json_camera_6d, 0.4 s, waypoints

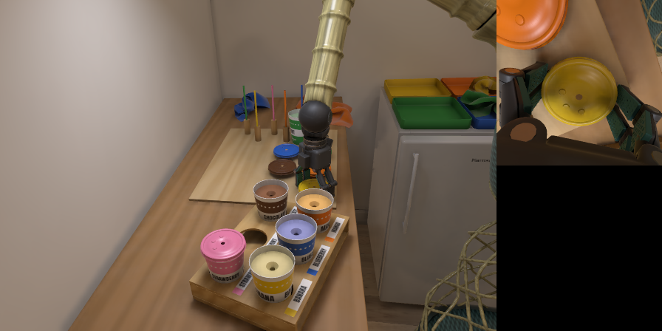R 195 69 1091, 8 86 50, 53 39 -76, 93. Camera 1438, -8 -87 -49
{"arm": {"position": [0.195, 0.069, 1.091], "rotation": [0.846, -0.321, 0.425, 0.527, 0.386, -0.757], "gripper": 0.093}}

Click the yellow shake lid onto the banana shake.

{"arm": {"position": [0.195, 0.063, 1.088], "rotation": [0.846, -0.322, 0.426, 0.528, 0.384, -0.757], "gripper": 0.083}}
